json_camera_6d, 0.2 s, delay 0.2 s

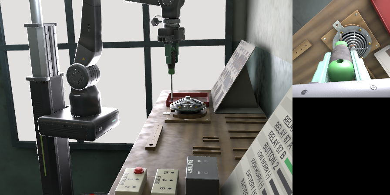R 98 -143 1246, 4 97 23, 66 -19 72, 31. Base. Camera 378, -4 -97 -23
{"arm": {"position": [0.098, -0.143, 1.246], "rotation": [-0.749, -0.124, 0.650, 0.661, -0.194, 0.725], "gripper": 0.031}, "base": [0.000, 0.000, 0.000]}

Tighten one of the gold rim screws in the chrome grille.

{"arm": {"position": [0.098, -0.134, 1.248], "rotation": [-0.512, -0.180, 0.840, 0.859, -0.146, 0.492], "gripper": 0.021}, "base": [0.000, 0.000, 0.000]}
